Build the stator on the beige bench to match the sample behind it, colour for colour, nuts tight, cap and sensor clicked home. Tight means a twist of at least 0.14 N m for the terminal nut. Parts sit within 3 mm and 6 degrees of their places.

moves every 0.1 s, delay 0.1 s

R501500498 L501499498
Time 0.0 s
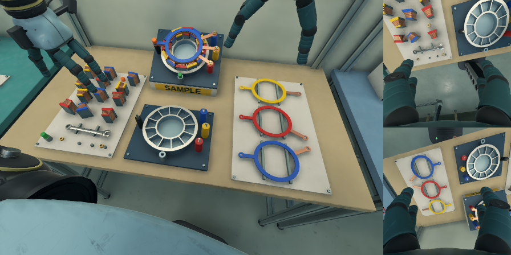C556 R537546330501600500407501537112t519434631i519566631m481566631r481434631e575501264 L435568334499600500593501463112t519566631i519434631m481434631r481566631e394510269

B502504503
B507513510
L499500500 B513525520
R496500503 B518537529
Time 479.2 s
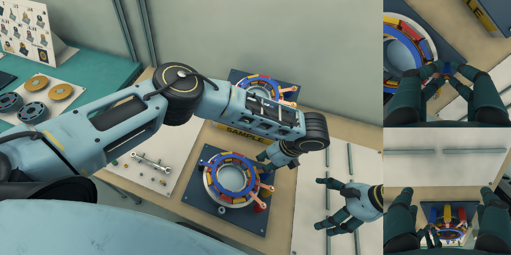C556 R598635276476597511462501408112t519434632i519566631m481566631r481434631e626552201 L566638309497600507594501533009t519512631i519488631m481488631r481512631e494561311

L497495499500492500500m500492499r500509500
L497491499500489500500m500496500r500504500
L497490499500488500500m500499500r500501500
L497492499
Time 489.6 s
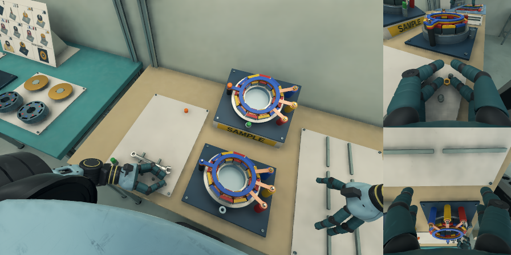C556 R598635276476597511462501408112t519434632i519566631m481566631r481434631e626552202 L477653300594535500500500400010t519513631i519487631m481486631r481514631e389580259

hold
hold
L500499500
L500498500m500501499
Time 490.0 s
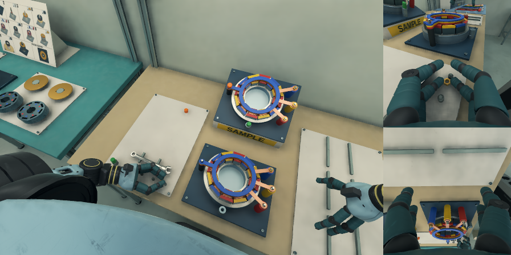C556 R598635276476597511462501408112t519434632i519566631m481566631r481434631e626552202 L477653300594535500500500400011t519513631i519487631m481487632r481514631e389580259

L500496500
L500496499m500500499
L500496499
L499496499m500499500e500499494
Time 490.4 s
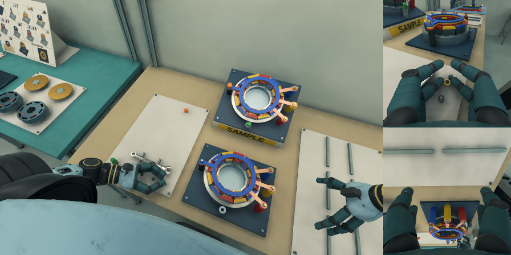C556 R598635276476597511462501408112t519434632i519566631m481566631r481434631e626552202 L477652300594535500500500400011t519513631i519487631m481487631r481514631e388579259

hold
hold
hold
hold
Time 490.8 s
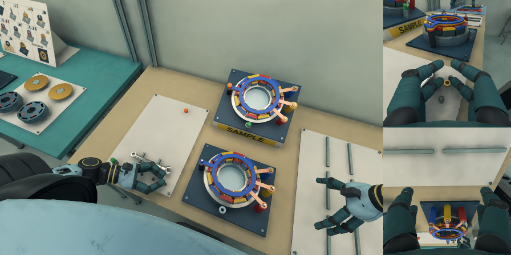C556 R598635276476597511462501408112t519434632i519566631m481566631r481434631e626553202 L477651300594535500501500400011t519513631i519487631m481487631r481514631e389580258

hold
Lt500504500i500496500m500496500r500504500
hold
hold
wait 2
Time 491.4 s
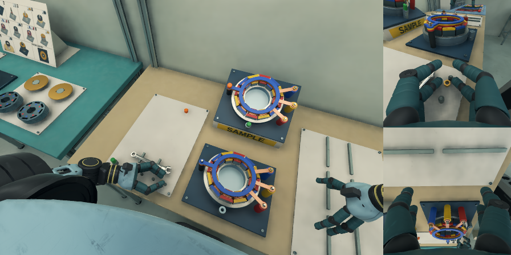C556 R598635276476597511462501408112t519434632i519566631m481566631r481434631e626553202 L477651300594535500501500400019t519517631i519483631m481483631r481518631e389580257

L500501499
L500502499
L500503500
L500503500
L499504500
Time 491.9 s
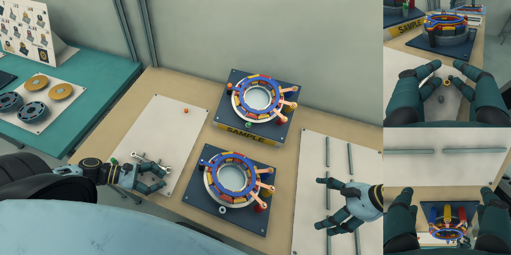C556 R598635276476597511462501408112t519434632i519566631m481566631r481434631e626553202 L477652300594535500500500400019t519517631i519483631m481483631r481518631e389580257

hold
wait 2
L500500499
hold
hold
